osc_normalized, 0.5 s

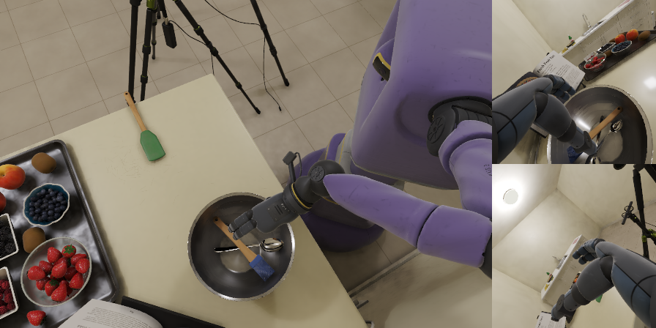R 405 -26 536, 27 96 4, 96 -27 -10, 83, tips 17 -11 104, 26 92 107, 7 92 107. L 413 510 209, 21 9 -97, -62 -76 -20, 83, tips 17 11 104, 26 -92 107, 7 -92 107. Camera 416 696 937, 6 -39 -92, -96 -28 5

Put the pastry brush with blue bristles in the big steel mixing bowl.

[0.001, -0.002, 0.000, 0.000, 0.000, 0.000, -1.00, 0.000, 0.000, 0.000, 0.000, 0.000, 0.000, 0.000, 0.000, 0.000, 0.071, -0.160, 0.105, 0.094, -0.095, -0.109, -1.00, 0.000, 0.000, 0.000, 0.000, 0.000, 0.000, 0.000, 0.000, 0.000]
